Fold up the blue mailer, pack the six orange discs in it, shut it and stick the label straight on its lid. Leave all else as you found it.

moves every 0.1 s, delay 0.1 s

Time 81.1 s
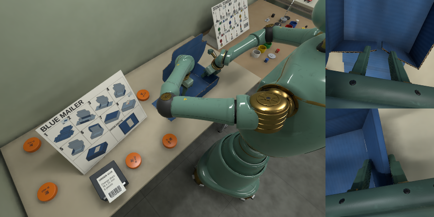C556 R564711455468589533573501569034e643648471 L524703412500600500569500428036e503637344

R502504506508500508500 L499509498
R498500498496500496500 L499501501500500500500
hold
R498499499498500497500
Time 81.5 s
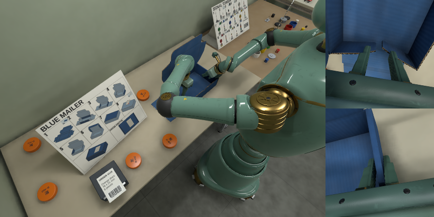C556 R563712457461583540573501569016e645650470 L524702412500600499569499428037e503637344

hold
hold
hold
hold
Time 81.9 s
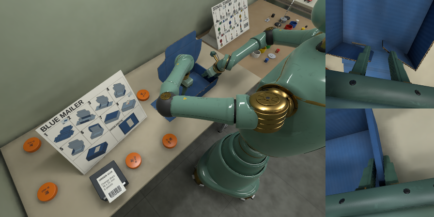C556 R563712456462583540573500569016e645650470 L524702412500600500569500428036e503637344

hold
R499501503503500503500 L500500500
R498502506506499506492 L500498500
R500501505505499504484
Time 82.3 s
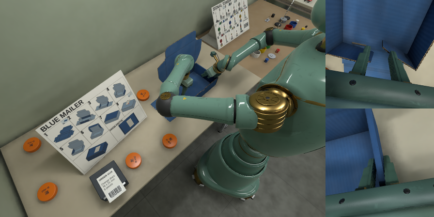C556 R563712458458580543572501569015e646651470 L524702412500600500569500428036e503636344

hold
R500501500
R500502500501500500497
R500506500
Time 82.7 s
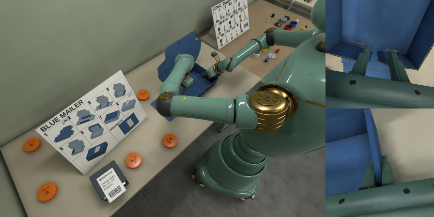C556 R563712458458579543572500570009e647651470 L524702412500600500569500428036e503636344

R500511501
R499515501501500501509 L500500500
R499518501
R501514502500501500500e498503498
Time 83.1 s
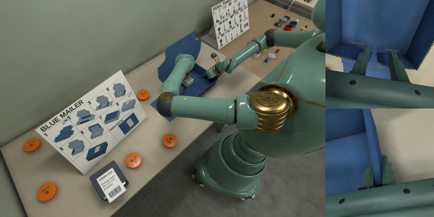C556 R562714458457579544572500570010e647653469 L524702412500600500569500428036e503636344

R501515502
hold
R500514503502500501514
R500513503503500501500
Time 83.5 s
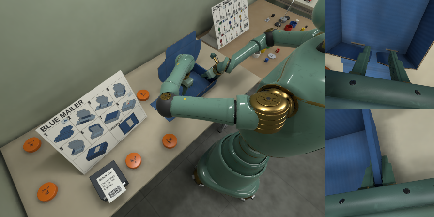C556 R563715458458580543572500570023e646652470 L524701412500600500569500428036e503636344

R501513504505501500500
R502512505506501499500
R502512505507501498500
R502512505508500497500
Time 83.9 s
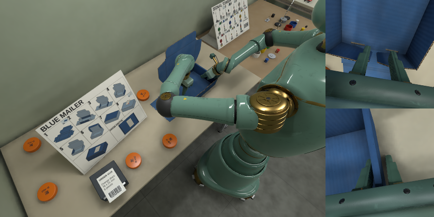C556 R563715458461581545572496570024e645652469 L524702412500600500569500428036e503636344

R502511505507500499510
R499506502501501504500
R497500499496501509514
R498493499497501508500
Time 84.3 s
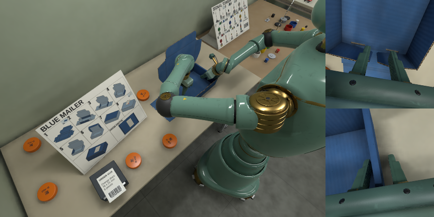C556 R563715458462581545572495570046e644652469 L524702412500600500569500428036e503636344

R500488500499501504500
R500490499e501494503
hold
R500499500
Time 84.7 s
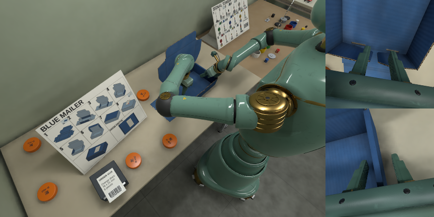C556 R563712458459580543572500569046e646651470 L524701412500600500569500428036e503636344

hold
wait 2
R501500500
R502499500 L501500499
hold
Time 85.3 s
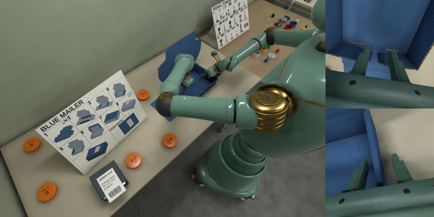C556 R563711458458580543572500569046e646651470 L524702412500600500569500428036e503636344

hold
hold
R500485498495499495500
R499470497489499489500
R498464496486499487500
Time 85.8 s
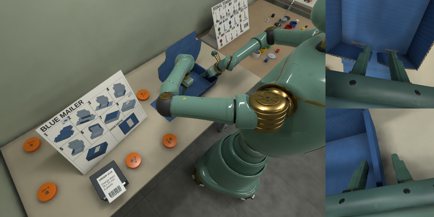C556 R563709458460582541572500569046e646649471 L524702412500600500569500428036e503636344

R496467493485499487500 L499498499500499500464
R488473485485499490500 L498490497500492500500
R478482477485499493460 L496483495500485500500
R470496468485498495460 L490485490500481500500
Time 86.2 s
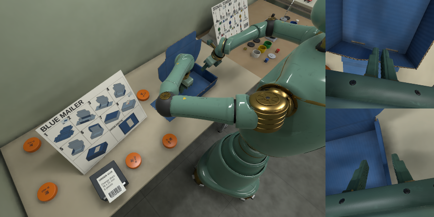C556 R561696455475594522571502570046e640639474 L524700412500600500572500431000e502635344

R465508463485498497469 L484492486500480500500
R466521463485499499500 L481499483500480500500
R470530466485499499500 L480502482500481500500
R476539471485498499500 L479503481500481500500
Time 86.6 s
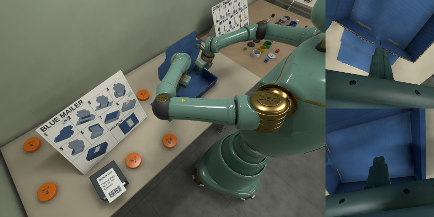C556 R547699440480598501570514570000e626641466 L518696407500600500589500454000e500631337

R480542477486498500500 L478503481500481500500
R489534486491499501500 L478503481500481500500
R496522494 L478502480500481500500
R500514499 L479502480500480500500
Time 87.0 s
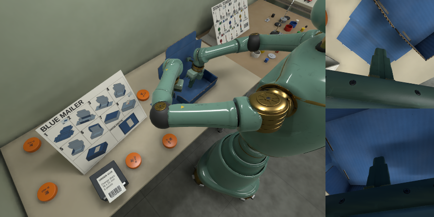C556 R539715431482597482569525568000e619651456 L508698399500600500598500481000e498630328

R501511500 L478503480500480500500
R501509501 L479505481500481500500
L479506482500481500500
L483509485500481500500
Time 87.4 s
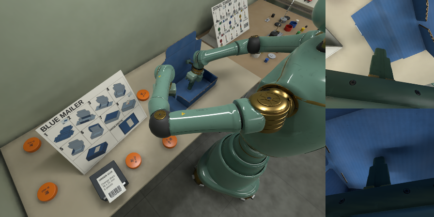C556 R539717430481596482569527568000e619653455 L499699391500600500599500510000e498629320

L487512488500481500500
L491516492500481500500
L493519495500481500500
L495521496500481500500
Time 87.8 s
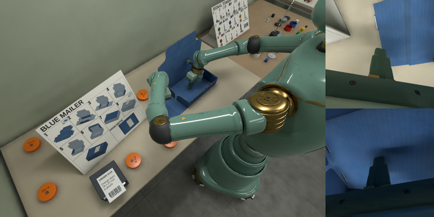C556 R539717430481596482569527568000e619653455 L493704385500600500593500537000e499630315

L496521497500481500500
L496521497500480500500
L496519497501482501500
L498512498501489501500
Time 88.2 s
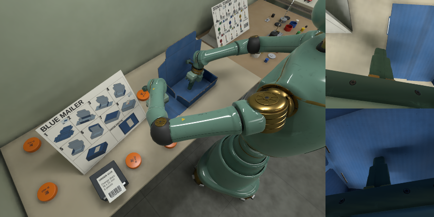C556 R539717430481596482569527568000e619653455 L491713384500600500578500563000e499634316

L499504499500496500500
hold
hold
hold
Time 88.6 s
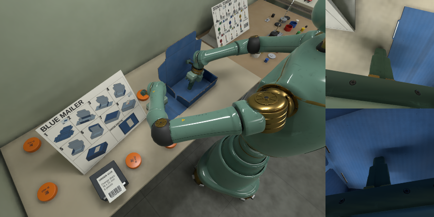C556 R539717430481596482569527568000e619653455 L491716383499600500572500570000e500635316

hold
L499500501
hold
L499500501
L499500501
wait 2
L501503502
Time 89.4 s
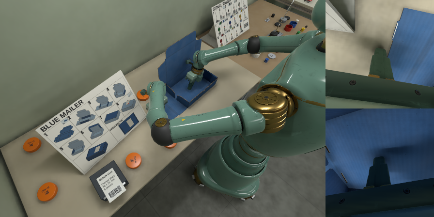C556 R539717430481596482569527568000e619653455 L491716383499600500572500570000e500635316

L502506504
L504505506
L506501507
L506499506
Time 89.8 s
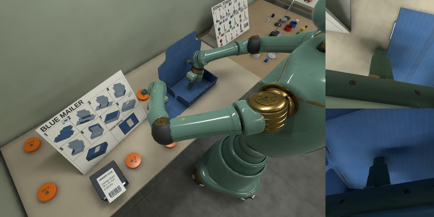C556 R539717430481596482569527568000e619653455 L492717385499600500571500570000e500636317

L503496505
L504492505
L505488505
L507484507
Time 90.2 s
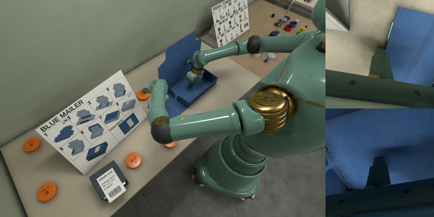C556 R539717430481596482569526568000e619653455 L492715385498600499571502570000e500635318

L508482509
L511483511
L510485511
L501492502
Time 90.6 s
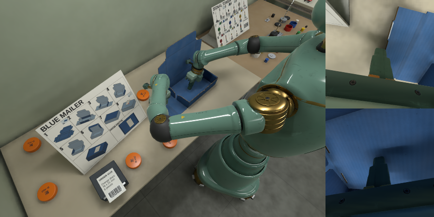C556 R539717430481597482569526568000e619653455 L494708387498600499571502570000e499632318

L490503491
L486521487
L488534489
L494527495
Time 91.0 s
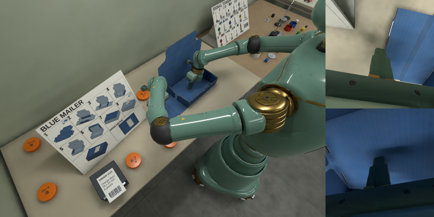C556 R539717430481596482569526568000e620653455 L491714384500600500572500570000e500635316

L497511499
L499501500
hold
L500500501
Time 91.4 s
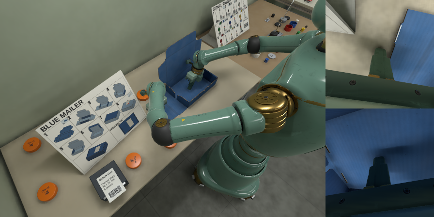C556 R539717430481596482569527568000e620653455 L490717383499600500572500570000e500636316

L505501506
L510501511
L509493510
L506483506501500499500
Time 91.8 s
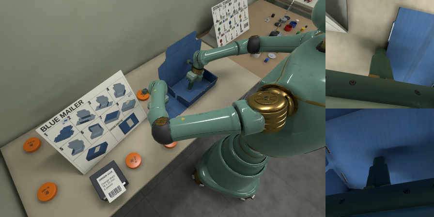C556 R539717430481596482569526568000e619653455 L492717386499600500572501570000e500636318

L508473508504500495500
L511467511508500491500
L515466515512500488500
L519468519513500487516
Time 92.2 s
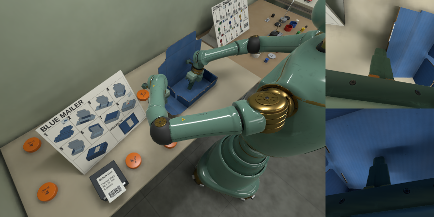C556 R539717430481596482569526568000e619653455 L496705389507599507571490569000e499632316

L521479521512500487500
L522491521511500488540e500501500
L519501518510500490526
L515504514508500492524
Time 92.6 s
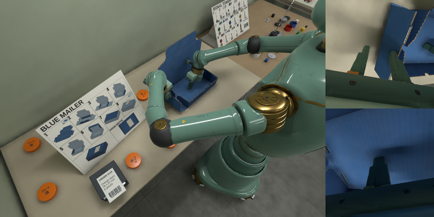C556 R539717430481596482569526568000e619653455 L504697397523594524567467566041e499631313

L512503512506500493500
L511502510505500494500
L507501507
hold
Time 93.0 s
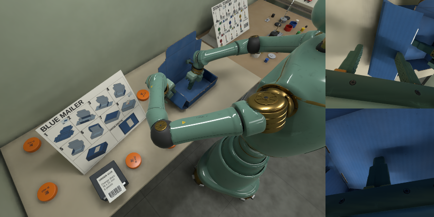C556 R539717430481596482569526568000e619653455 L509698401532589532564455563064e499634314

hold
hold
L501504501506501494504
L502508503511501489500
L503510504513500487500
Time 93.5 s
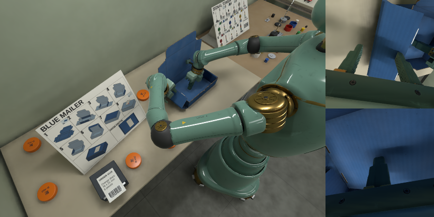C556 R539717430481596482569527568000e619653455 L509699402535587534562451561068e500635313

L505510505513500486496
L506508506513500486500
L506507506512500488492
L506503506507500493500
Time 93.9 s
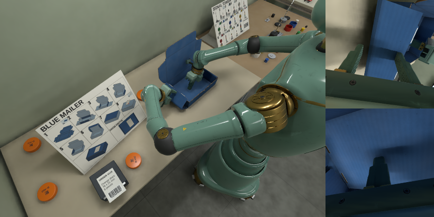C556 R539717430481596482569526568000e619653455 L511702403551570549551429549064e503642310

L506500506501500499497
L508497509494500506500
L510497511489500512500
L510497512487500514500
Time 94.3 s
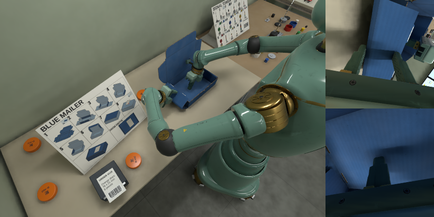C556 R539717430481596482569526568000e619653455 L514702406553568552548426547053e503643311

L509498511486500514503
L508499510485500514500
L508501509486500515500
L508502509486500515500
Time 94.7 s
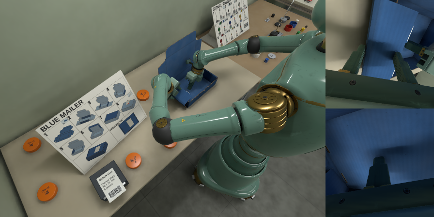C556 R539717430481596482569526568000e619653455 L518701410537585536561448560056e500638320

L507503508487500513500
L503503505492500509500
L500502502
hold
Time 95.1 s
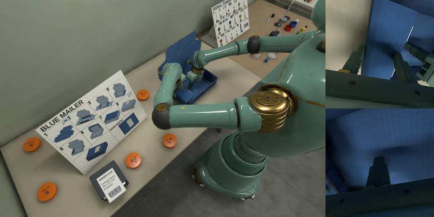C556 R539717430481596482569527568000e619653455 L521702413520596521568471567056e500634331

hold
L499502502499500504495
L499504502498499508500
L500505503498498510500e500495510
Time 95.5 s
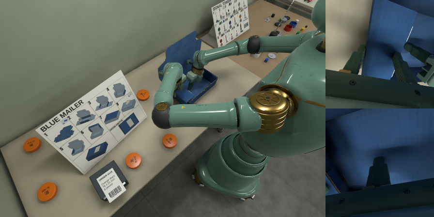C556 R539717430481596482569526568000e619653455 L521702413518596520569473567052e500634332

L500505503498498510496
L499507503499499512500
L498509502499499515494
L497509501501499516500
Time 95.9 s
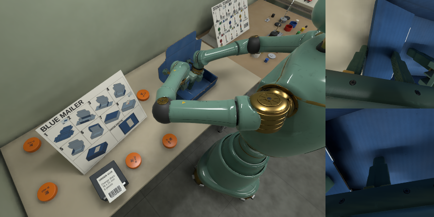C556 R539717430481596482569526568000e619653455 L521704414503598518571485569047e500633336

L496509501503499515495
L495510500506499514500
L495511501508499514500
L495511501511500514500
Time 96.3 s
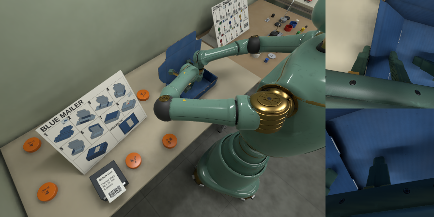C556 R539717430481596482569527568000e619653455 L520707415481595523571498570038e501635339

L495510501512500514497
L495509500513500513507
L495507500513500512481
L494504497508500508500
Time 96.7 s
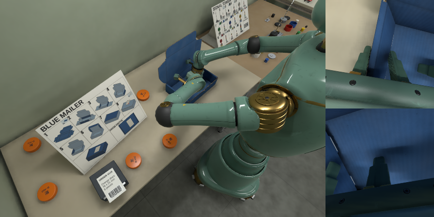C556 R539717430481596482569527568000e619653455 L518711415462585538571500570035e503641336

L493502495503500503500
L494503496500500501490
L495503497499500501490
L496507498498499501491
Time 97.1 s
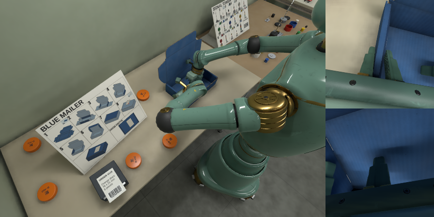C556 R539717431480596482569527568000e619653455 L517711414458578546572498570019e503643331

L496512498e502502505
L495516498
L495520498
L495524498
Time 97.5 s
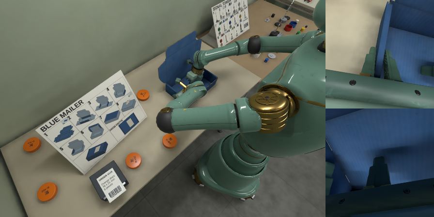C556 R539717431480596482568527568000e619653454 L517711414457578547572498570016e503643332

L495525498
L495524498
L495522498496500499500
L495522498496500500504
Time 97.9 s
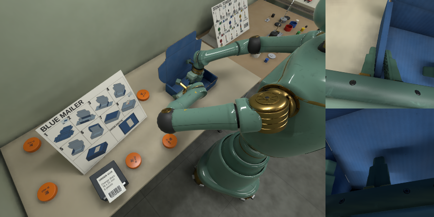C556 R539717431480596482568527568000e619653454 L517712414456577547572498570017e503644332

L495522497495500501500
L494521497493499502515
L493521496492499504505
L492516497495499506494
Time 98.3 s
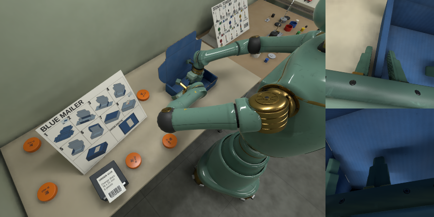C556 R539717431480596482568527568000e619653455 L517714414456579543572502570032e504644333

L492515498496500507500
L494512499500499504513
L496506501506498498500
L498499502507498495526e497497490
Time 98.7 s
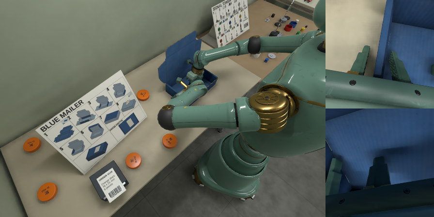C556 R539717431480596482568527568000e619653455 L516714413454580538572509569040e504644335

L498490501503499496500
L498487500500500498500
L500492500
hold
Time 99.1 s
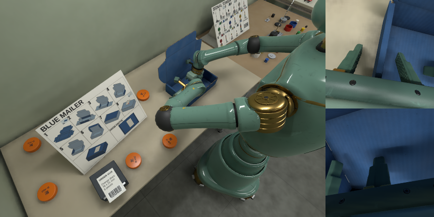C556 R539717431481596482569527568000e620653455 L516710413459582541571500570066e502642333

hold
hold
hold
L499505501502500501468
L498508502504500503460
